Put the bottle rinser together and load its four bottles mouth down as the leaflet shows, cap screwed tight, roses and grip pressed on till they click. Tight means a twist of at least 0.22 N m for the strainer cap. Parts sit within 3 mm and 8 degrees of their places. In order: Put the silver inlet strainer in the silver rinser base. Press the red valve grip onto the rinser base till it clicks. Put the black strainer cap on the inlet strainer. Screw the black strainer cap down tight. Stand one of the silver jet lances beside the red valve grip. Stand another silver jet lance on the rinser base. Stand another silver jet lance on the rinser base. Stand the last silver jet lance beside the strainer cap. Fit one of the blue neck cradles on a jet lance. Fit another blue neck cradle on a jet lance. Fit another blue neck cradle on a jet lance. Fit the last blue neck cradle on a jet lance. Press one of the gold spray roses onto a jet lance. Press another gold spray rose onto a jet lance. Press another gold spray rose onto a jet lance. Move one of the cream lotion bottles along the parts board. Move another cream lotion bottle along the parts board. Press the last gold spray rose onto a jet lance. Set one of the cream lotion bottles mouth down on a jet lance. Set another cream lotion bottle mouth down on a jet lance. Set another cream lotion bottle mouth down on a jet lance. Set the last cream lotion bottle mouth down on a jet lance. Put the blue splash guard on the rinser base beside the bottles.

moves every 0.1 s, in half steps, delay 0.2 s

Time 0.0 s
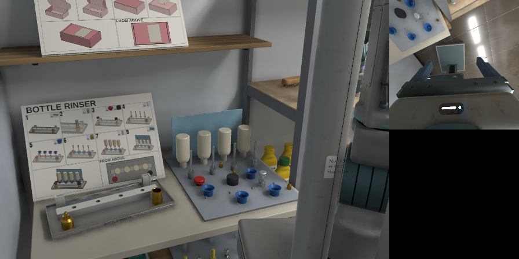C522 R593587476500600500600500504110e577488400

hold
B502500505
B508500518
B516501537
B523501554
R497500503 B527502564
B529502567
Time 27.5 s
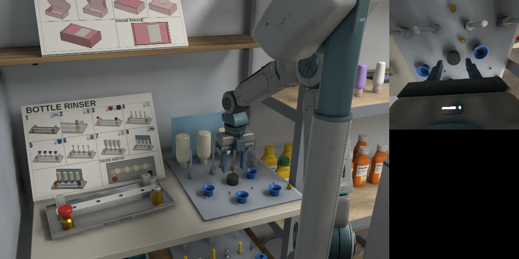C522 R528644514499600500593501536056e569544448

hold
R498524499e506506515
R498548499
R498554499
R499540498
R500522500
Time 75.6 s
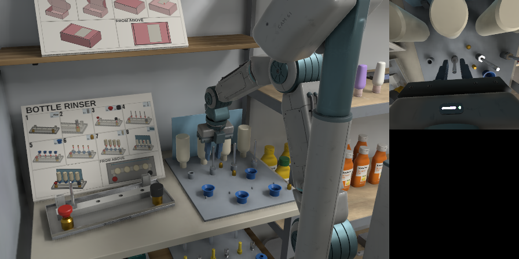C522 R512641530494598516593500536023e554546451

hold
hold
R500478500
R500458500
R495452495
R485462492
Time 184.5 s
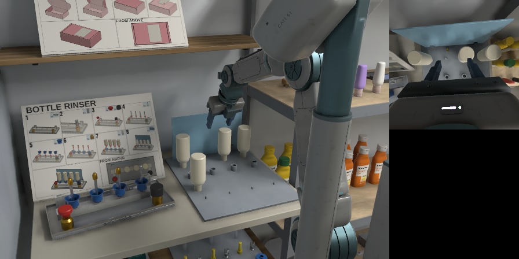C522 R518619549482587546593500537064e560542442

R515506523
hold
hold
hold
hold
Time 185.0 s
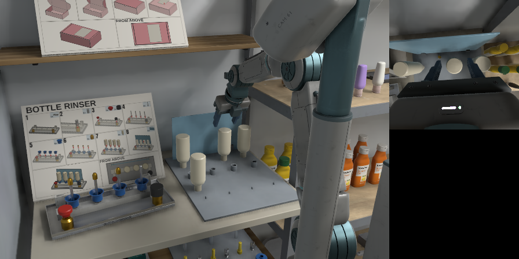C522 R523621558481587546593500537064e560545450

R499516498
R499534496
R499546498
R499544498
R500536500
R500524500
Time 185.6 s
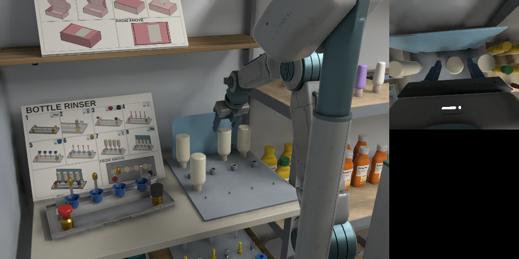C522 R523627557481587546593500537064e560546451

R500512500
hold
hold
hold
R500500500500500500460
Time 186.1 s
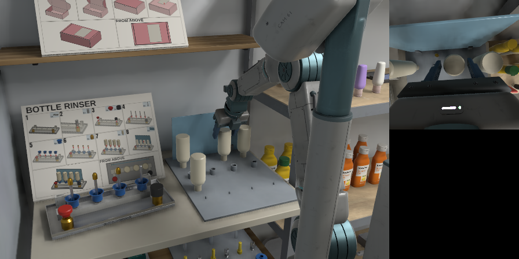C522 R523632557481587547593500537064e559547453

R500500500500500500460
R500500500500500500460
R500500500500500500490
R500500500500500500490
R500500500500500500490
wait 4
R500480500
R500460500
R500450500
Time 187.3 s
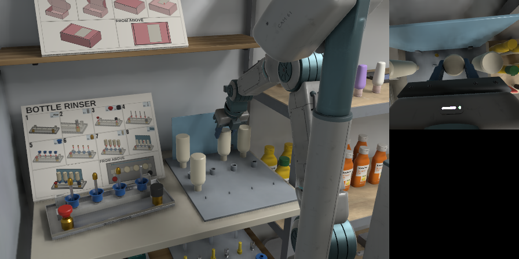C522 R523632557481587547593500537047e559547453

R502456499
R502470491
R500486477
R497496451
R496500426
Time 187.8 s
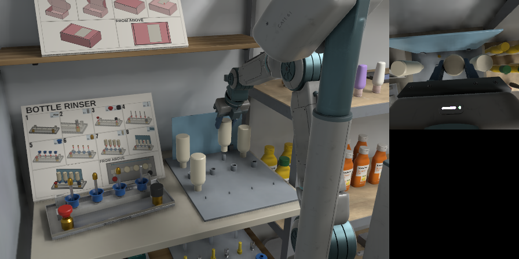C522 R523622557482587546593500537047e560545450

R494498406
R492500398
R494502398
R494506400
R494510404
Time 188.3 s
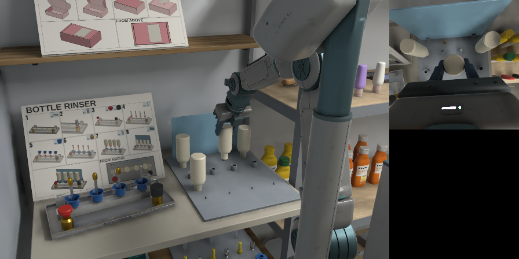C522 R522622537482586547593500537047e563540433

R491516411
R493518425
R496520441
R498524463
R499526482
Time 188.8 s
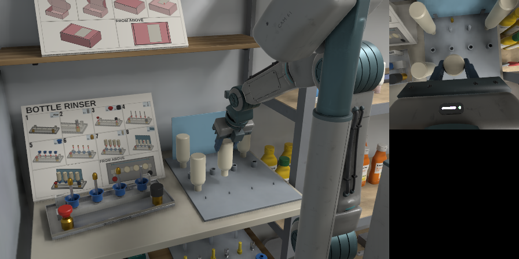C522 R521625513482586547593500536047e568538414

R500516494
R499506498
hold
hold
hold
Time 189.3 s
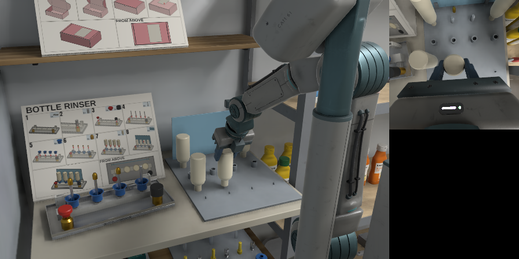C522 R520630508482587547593500536047e568538412

hold
R500504500
R500508500
R500512500
R500512500
R500510500
hold
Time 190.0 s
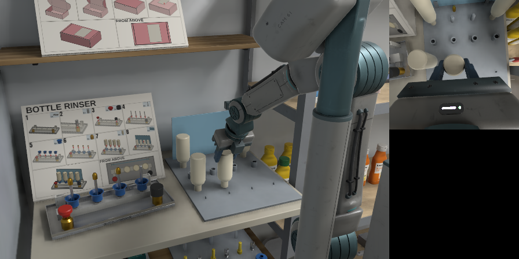C522 R520631508482587547593500537047e568538413

hold
hold
R500502500
R500504500
R500500500
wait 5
R500500500500500500517
hold
hold
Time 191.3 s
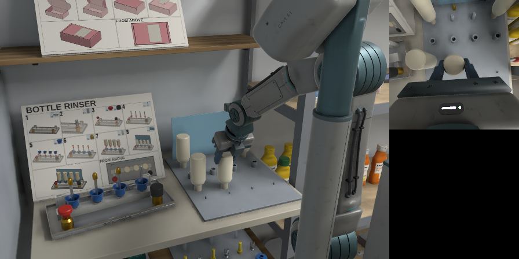C522 R520632508482587547593500537047e568538413

hold
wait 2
R500472500
R500448500
R499446504
R496462516500498500500
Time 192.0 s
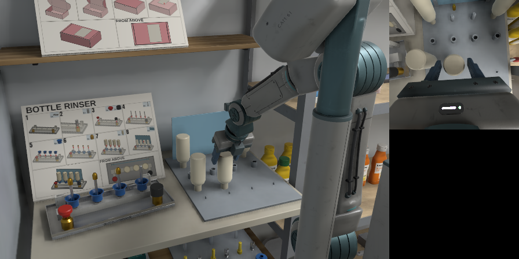C522 R520631508482587546593500536064e568538412

R489482536
R483496557500498500500
R475508582500496500500
R470510598500496500500
R465512605500496500500
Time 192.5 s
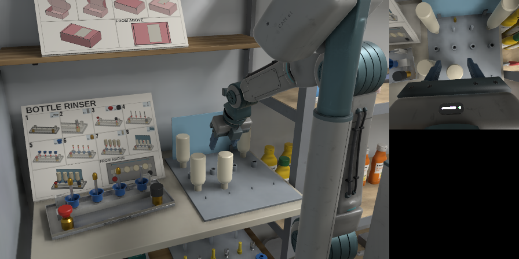C522 R518622514481587546593500538064e567538415

R465516605
R468532600502496499500
R471548596502496499500
R476564584502496501500
R481570572501496502500
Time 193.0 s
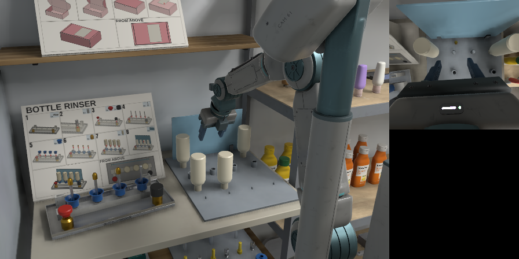C522 R509627541480587545591500541064e558542442

R486562554
R489544536
R494522516
R497506505502500499500
R500500500
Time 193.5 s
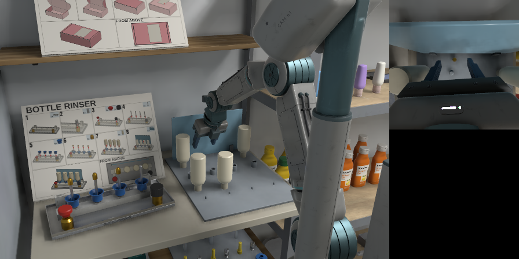C522 R504642558478587544590500543064e552552461

hold
hold
R499518504500500500461
R496536507
R496546509
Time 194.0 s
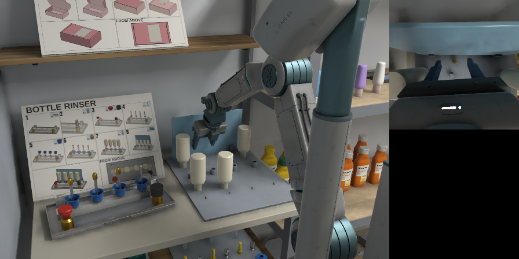C522 R504643558478587545590500543059e552552462

R496540507
R497534505
R499526502
R500514500
hold
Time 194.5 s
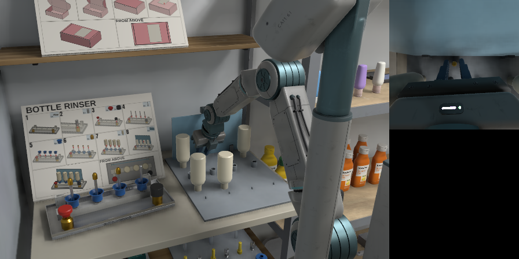C522 R503654560479587545590500543025e549556467

hold
hold
R500500500500500500475
hold
hold
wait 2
